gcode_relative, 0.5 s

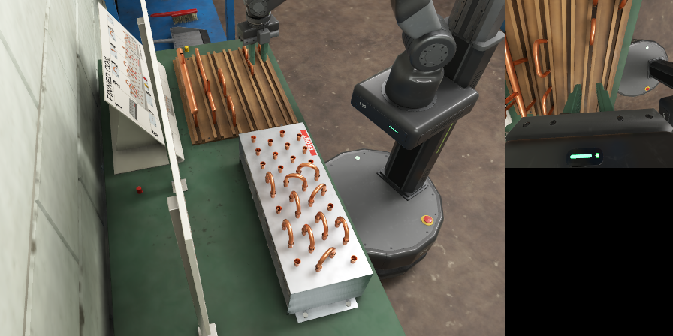R 396 -321 122, -1 1 -100, -98 18 1, 26. Base. Camera 1034 532 926, -37 -50 -78, -81 58 1

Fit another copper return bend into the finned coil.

G91 G1 X-31.6 Y-78.5 Z-43.7 A-0.1 B-0.4 C-9.1 S25.6
